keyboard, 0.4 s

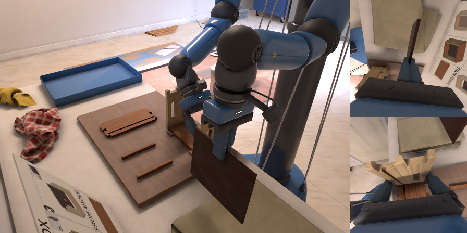R 103 518 677, 40 71 -58, -82 0 -57, 89. L 96 393 448, -5 100 -4, -82 -7 -57, 5. Base. Camera 617, 0 56 83, 100 1 0

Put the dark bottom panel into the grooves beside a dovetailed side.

R> f1 z5 L> x5
